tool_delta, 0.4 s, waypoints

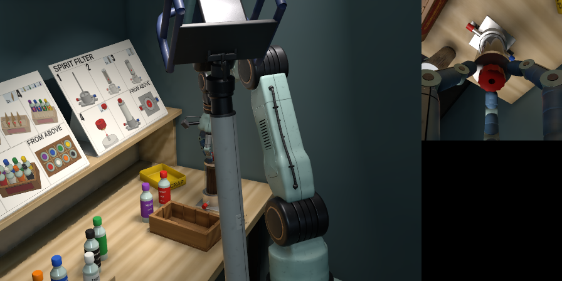R 4 687 1538, 0 100 -1, 31 1 95, 44, tips 0 -30 147, 26 15 147, -26 15 146. Base. Camera 871, 0 38 92, 100 1 0

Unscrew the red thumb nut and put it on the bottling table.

R500500501500500601501i500500500m499501500 B500500500
